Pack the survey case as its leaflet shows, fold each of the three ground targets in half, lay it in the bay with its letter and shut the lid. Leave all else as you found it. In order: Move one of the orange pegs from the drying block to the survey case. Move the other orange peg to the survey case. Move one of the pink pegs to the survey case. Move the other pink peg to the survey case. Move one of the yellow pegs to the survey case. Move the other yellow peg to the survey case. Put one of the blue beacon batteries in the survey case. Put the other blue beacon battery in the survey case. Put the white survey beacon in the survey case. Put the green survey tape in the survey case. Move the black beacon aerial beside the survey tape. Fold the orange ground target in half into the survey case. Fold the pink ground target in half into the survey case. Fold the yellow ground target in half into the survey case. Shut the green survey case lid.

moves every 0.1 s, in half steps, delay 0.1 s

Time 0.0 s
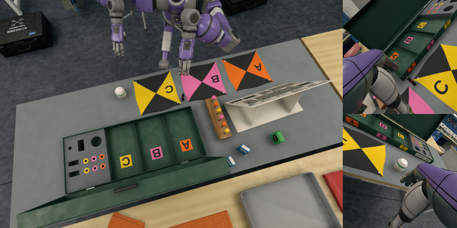C568 R423720450500600500487500401096t515488623i521606624m504606625r487607622e385672538 L510699402500600500513500599096t515512623i521394624m504394625r487393622e572697436

hold
L506502503e512496503
L519504508e531490509
L536508517500502500500e554486518
L550510524500504500500e570484526
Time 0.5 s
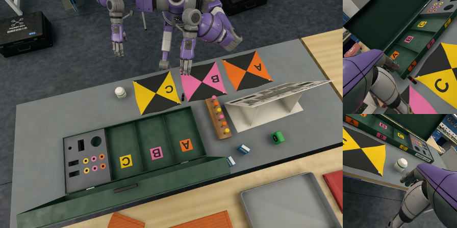C568 R423719450500600500487500401096t515488623i521606624m504606625r487607622e385672538 L512700403500600500514500599096t515512623i521394624m504394625r487393622e575696437

L565514531500506500500e588482539
L579516535500506500500e607476557
L589518537502506500500e610478571
L591518536502506502500e601496576
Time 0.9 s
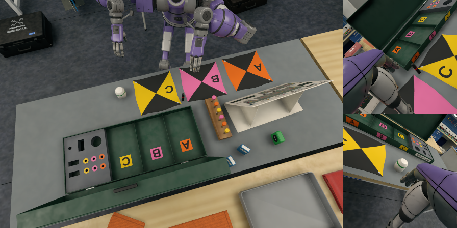C568 R423719450500600500487500401096t515488623i521606624m504606625r487607622e385672538 L529704411501600499518500598096t515512623i521394624m504394625r487393622e599691449

L591518536502506502500
L592520538502506500500
L594518538500506500500
L590520539500506500500
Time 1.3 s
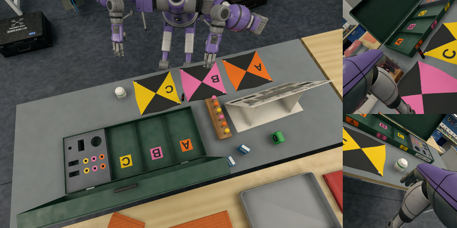C568 R423720450500600500487500401096t515488623i521606624m504606625r487607622e385672538 L548708419500600499523501597096t515512623i521394624m504394625r487393622e617694467

L588522541
L588522541502506500500
L586520539502506500500
L588520541500506500500
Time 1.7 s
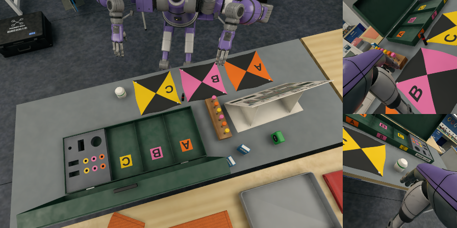C568 R423720450500600500487500401096t515488623i521606624m504606625r487607622e385672538 L567712427500600500527500596096t515512623i521394624m504394625r487393622e628695492

L579518537500506500500
L571518532
L554516526502502500500
L542512519500502500500
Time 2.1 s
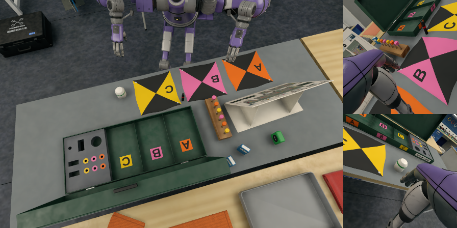C568 R423720450500600500487500401096t515488623i521606624m504606625r487607622e385672538 L581716434500600500530500596096t515512623i521394624m504394625r487393622e631693514

L523506510500502500500
L510502503
hold
L500500500
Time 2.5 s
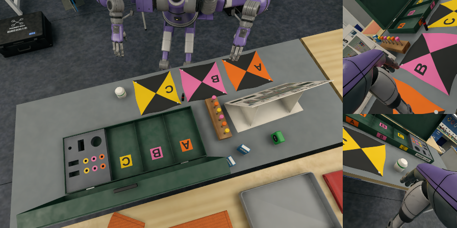C568 R423720450500600500487500401096t515488623i521606624m504606625r487607622e385672538 L584717436500600500531500595096t515512623i521394624m504394625r487393622e630692518

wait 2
R498500498500502498500
R496500496498502494500e492522501
R494500495497504492500e486540499
R493500491497504488500e483552493
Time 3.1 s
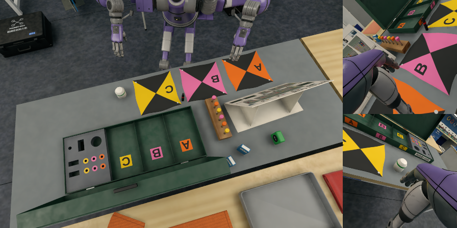C568 R423719449503600499486499401096t515488623i521606624m504606625r487607622e383676538 L585716436500600500530500595096t515512623i521394624m504394625r487393622e630692518

R497502486497504486500e483562487
R504504482495502484500e482570477
R512506477496500482500e483578463 Le500502498
R524502470497496484500e488576447
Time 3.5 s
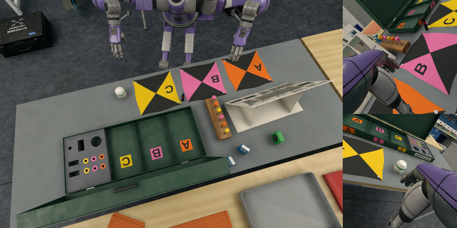C568 R423720446513599496483498401096t515488623i521606624m504606625r487607622e380690533 L584716436500600500530500595096t515512623i521394624m504394625r487393622e630692518

R535504465499492486500e490574431
R547498462499486490500e499562418 Le500502498
R559492459501482494500e506548403
R569486458502480498500e513532395
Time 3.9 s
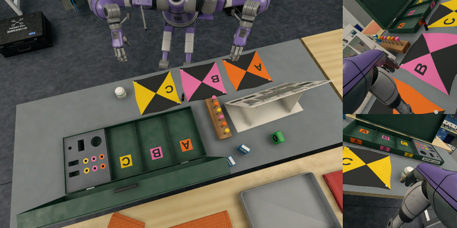C568 R432720438523597497491499400096t515488623i521606624m504606625r487607622e379704516 L584717436500600500530500595096t515512623i521394624m504394625r487393622e631693518

R575480460500478504500e521514392
R575476466499478510500e527498395
R576474472499478514500e534482401
R570472478499480516500e537472411
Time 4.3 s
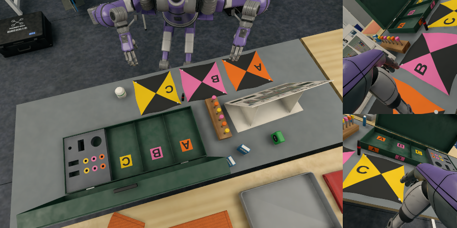C568 R447716431519598501506500400096t515488623i521606624m504606625r487607622e385704494 L584717436500600500530500595096t515512623i521394624m504394625r487393622e631693518

R563474483498482518500e538466425
R551478488498486518500e535466439
R542480492497490516500e530466453
R530486495497492514500e521472468
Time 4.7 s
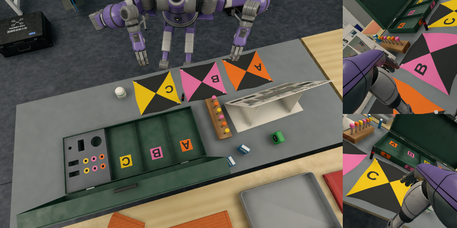C568 R459711427506600501518500402096t515488623i521606624m504606625r487607622e393697480 L584717436500600500530500595096t515512623i521394624m504394625r487393622e631693518

R520490496497494508500
R508494499498498504500
R502498500
R500500500
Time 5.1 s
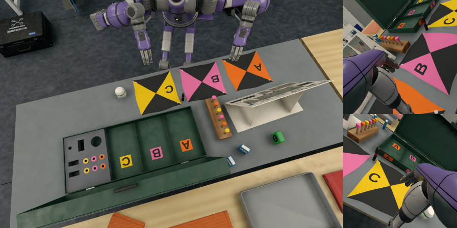C568 R462709427500600500521500402096t515488623i521606624m504606625r487607622e395694477 L584717436500600500530500595096t515512623i521394624m504394625r487393622e631693518

hold
hold
B503499502
B510497507
B520493513
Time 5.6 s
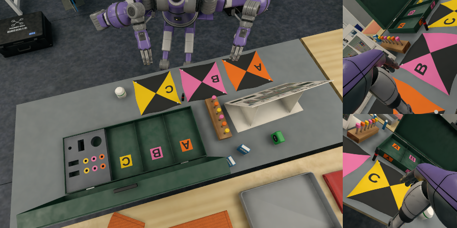C568 R463709426500600500521500402096t515488623i521606624m504606625r487607622e395694477 L585716436500600500530500595096t515512623i521394624m504394625r487393622e630693518

B531490520
B542486527
B550484532
B557483536
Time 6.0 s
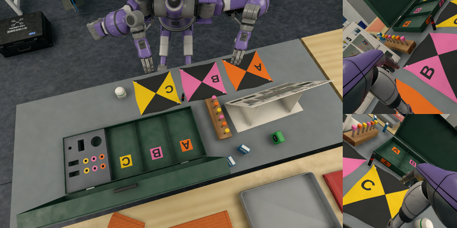C568 R464709407500600500529500404096t515488623i521606624m504606625r487607622e393694452 L585716426500600500523500597096t515512623i521394624m504394625r487393622e624693511

B562481540
B566480542
B566480543
B566481542
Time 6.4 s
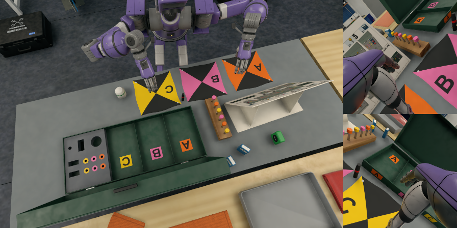C568 R469709377500600500540500408096t515488623i521606624m504606625r487607622e393694413 L587717409500600500511500599096t515512623i521394624m504394625r487393622e616693500

B565481542
B560482539
B555483536
B548485531
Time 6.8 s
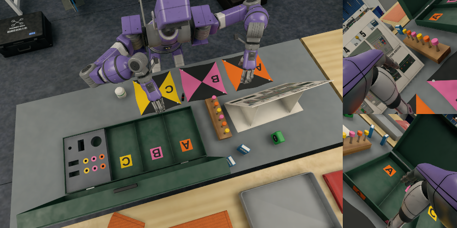C568 R478709348500600500550500414096t515488623i521606624m504606625r487607622e398694375 L591717395500600500499500600096t515512623i521394624m504394625r487393622e610693487

B539487526
B531490520
B521493514
B510497507
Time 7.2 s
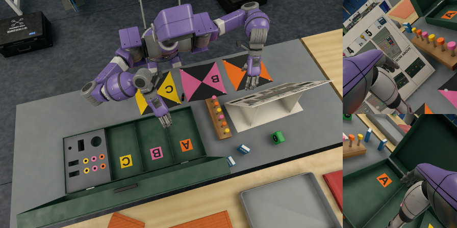C568 R484709333500600500556500417096t515488623i521606624m504606625r487607622e403694356 L594717387500600500493500600096t515512623i521394624m504394625r487393622e607693481

hold
hold
hold
hold
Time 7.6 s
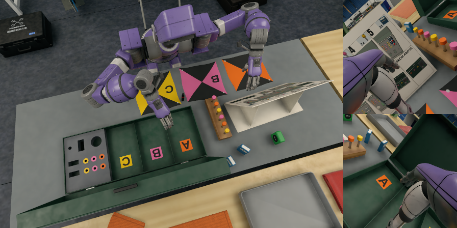C568 R485709334500600500556500417096t515488623i521606624m504606625r487607622e403694355 L595716387500600500493500600096t515512623i521394624m504394625r487393622e607693481

hold
hold
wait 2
Ri501500500r500487501
Ri502500500m501500500r500460494
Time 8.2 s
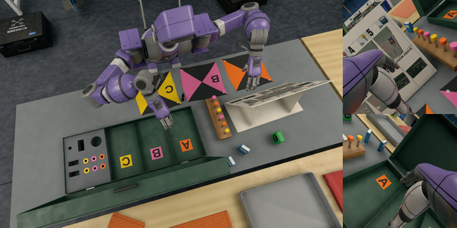C568 R485709333500600500556500417096t515488623i521606624m504606625r487606622e403694355 L595717387500600500493500600096t515512623i521394624m504394625r487393622e607693481

Ri502500500m502500500r502440468
Rr503450451
Rr503477454
hold
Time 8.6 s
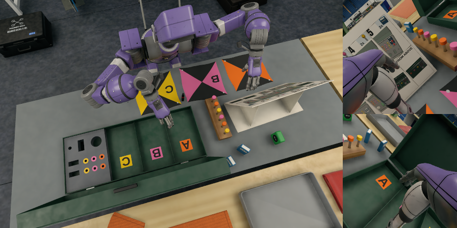C568 R485709333500600500556500417096t515488623i523606624m506606625r490540575e403694355 L595717387500600500493500600096t515512623i521394624m504394625r487393622e607693481

hold
R513502504500496500500t500501500i500497501m500499500
R528502511500492500500t500506501i500490501m500493500
R549506519500484500500t500512501i500486501m500488500
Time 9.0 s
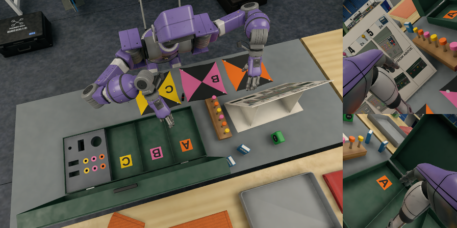C568 R487709334500600500558500419096t515490623i523601625m506604625r490540567e405694354 L595717387500600500493500600096t515512623i521394624m504394625r487393622e607693481

R564508524500478500500t500515501i501488500m500488500
R581510529500474500500t500513500i501489500m500488500
R592510533500470500500t500512500i500489500m500488500
R600510535500468500500t500514500i500489500m500488500
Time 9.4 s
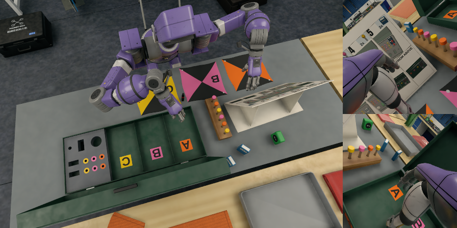C568 R503711340500600500572500431064t515507624i524584626m506588625r490540567e418695348 L595717387500600500493500600096t515512623i521394624m504394625r487393622e607693481

R600510535500468500500t500511500i500495500m501488500e580498477
R598508534501468498500t500504500i500495500m501495500e581496483
R598508536501468498500t500502500i500496500m500495500e581500487
R601510539501468498500t500502500i500497500m500498500r500500499e586504493
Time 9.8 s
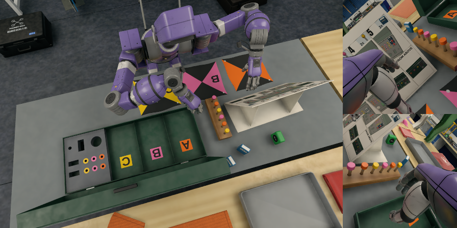C568 R522713347499600500585501447046t515516624i524577626m507578625r490540567e431694344 L595717387500600500493500600096t515512623i521394624m504394625r487393622e607693480

R601516539501468498500t501514498i499493499m500492498r500500497e589506498
R600520535499470497500t500501500i500499500m500499500r500500499
R594528529498472499500i500501500r500500501
R583532523500480500500m500503501
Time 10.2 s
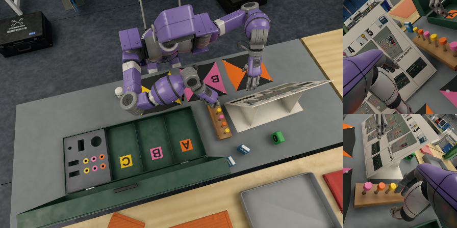C568 R545717355499600500595501470038t515521624i523574625m506574625r490540565e455696344 L595717387500600500493500600096t515512623i521394624m504394625r487393622e607693481

R564536518501486498500
R546530512
R531520508499496497500
R518510503
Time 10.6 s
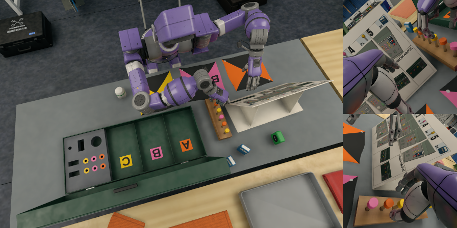C568 R556723358500600500597500477042t515518624i524575625m506575625r490540566e464699346 L595717387500600500493500600096t515512623i521394624m504394625r487393622e607693481

R504504501500498500500
hold
hold
R499516502
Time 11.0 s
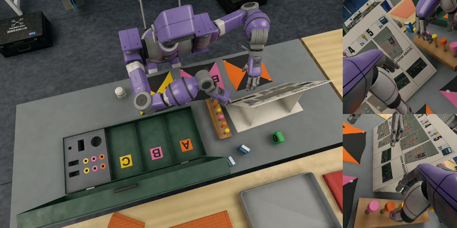C568 R556723359500600500597500478042t515518624i524575625m506575625r490540566e464700346 L595717387500600500493500600096t515512623i521394624m504394625r487393622e607693481

R501532504
R501542504501502498500
R501540503
R499526502e494510498
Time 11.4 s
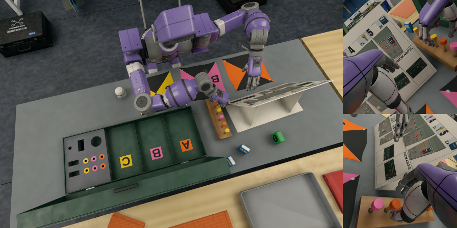C568 R557731359500600500597500477042t515518624i524575625m506575625r490540566e463704346 L595717387500600500493500600096t515512623i521394624m504394625r487393622e607693481

R499510502
hold
hold
Rt500504500i500497500m500497500
Rt500506500i500495500m500495500
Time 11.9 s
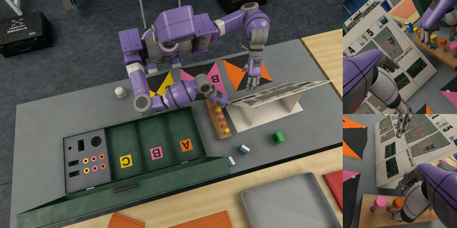C568 R557732359501600500597500477041t515518624i524575625m506575625r490540566e463704346 L595716387500600500493500600096t515512623i521394624m504394625r487393622e607693481

Rt500506500i500495500m500495500
Rt500505500i500495500m500495500
Rt500504500i500495500m500495500
Rt500504500i500495500m500495500
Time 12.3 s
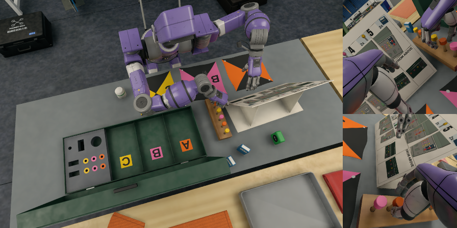C568 R557732359500600500597500477027t515526624i524568625m506568625r490540566e463704346 L595717387500600500493500600096t515512623i521394624m504394625r487393622e607693481

Rt500504500i500495500m500495500
Rt500504500i500495500m500495500
Rt500504500i500495500m500495500
Rt500502500i500494500m500497500
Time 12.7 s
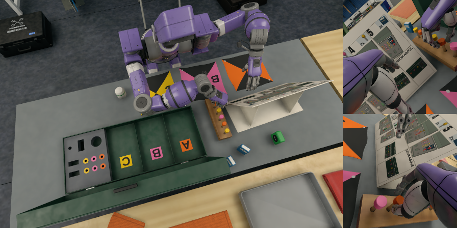C568 R557732359501600500597500477017t515529625i524561626m506562626r490540566e463704346 L595717387500600500493500600096t515512623i521394624m504394625r487393622e607693481

Rt500499500i500494500m500500499
Ri500494500
Rt500508498i500498499m500496499
Rt501518495i499495498m499492498r500500498
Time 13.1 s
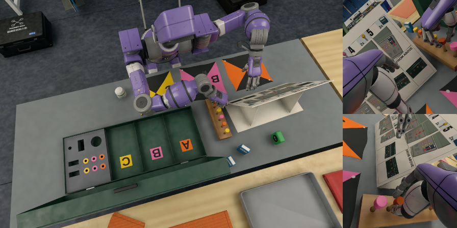C568 R557732359500600500597500477016t515528625i524556626m506562625r490540566e463704346 L595717387500600500493500600096t515512623i521394624m504394625r487393622e607693481

Rt502522493i498494497m499490497r500500497
R500498500t502519494m499489495r500500497
R500488500t501518494i498493497m500488495r500500497
R500474500i499492497r500500497
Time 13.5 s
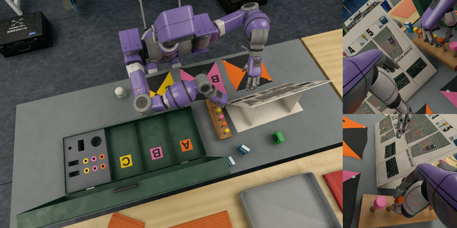C568 R557731359500600500597500477011t516532624i523556625m506562626r490540563e463704346 L595717387500600500493500600096t515512623i521394624m504394625r487393622e607693481

R500454500t501519494m500488495r500500497
R496438499m499487494r500500497
R478428489500506500500t501520493r500501497
R456432478500512500500m500486494r500501497
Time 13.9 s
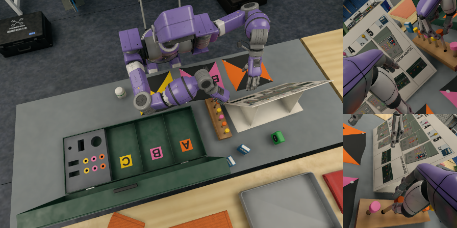C568 R555720359501600500597500475010t516533624i524554625m505562626r490540559e463698346 L595717387500600500493500600096t515512623i521394624m504394625r487393622e607693481

R433444467499518502500t501520493
R420464461499520502500t501522492m500485493r500501498e431476491
R414474455500522500500t501524491i498493497m499484492
R410478451500524500500r500502499
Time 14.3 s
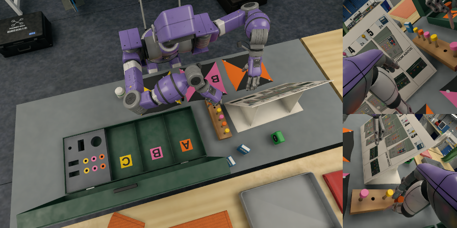C568 R539710351501600500592499462010t516533624i524554625m506562626r490542556e449693344 L595716387500600500493500600096t515512623i521394624m504394625r487393622e607692481

R410490451501528503500m499483492
R411496450501530503500
R415502451499530502500
R415502451499530502500
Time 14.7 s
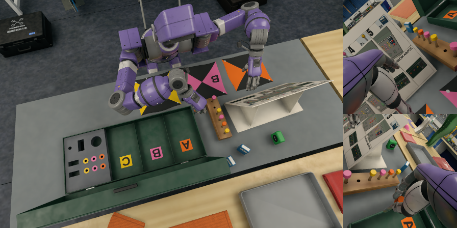C568 R523709342500600500584500446009t516534624i524554624m505562626r490543556e437693344 L595717387500600500493500600096t515512623i521394624m504394625r487393622e607692481

R413504448500530500500e424502514
R416502447500530500500
R412500446499532502500
R412498448499530502500
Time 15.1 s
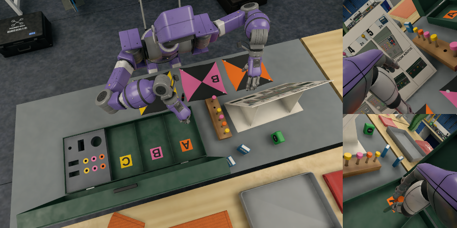C568 R503709329500600500568500426009t516534624i524554624m504562626r490543556e418694348 L595716387500600500493500600096t515512623i521394624m504394625r487393622e607693481

R412500448500530500500
R413500448500530500500t500523491m501482491
R410500445500532500500e447498528
R412500446499532502500e452496527
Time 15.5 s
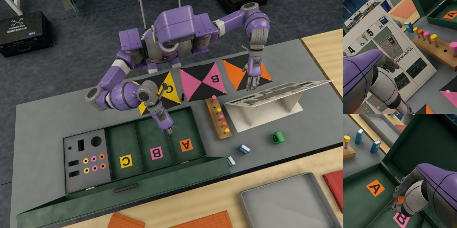C568 R486709319500600500552500415009t516533624i524553624m506562626r490543556e409696352 L595717387500600500493500600096t515512623i521394624m504394625r487393622e607693481

R412500446499532502500e456498526
R413502448500530500500
R413500450500530500500
R412500452499530502500
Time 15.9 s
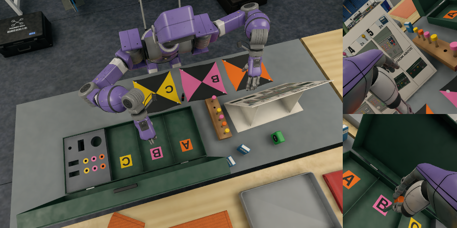C568 R466710307500600500529500404009t515533624i524553624m507562626r490543556e397696358 L595717387500600500493500600096t515512623i521394624m504394625r487393622e607693480

R415500451499530502500i498495498m498482491
R415502449500530500500
R413502448500532500500
R412502452499532502500e486494512
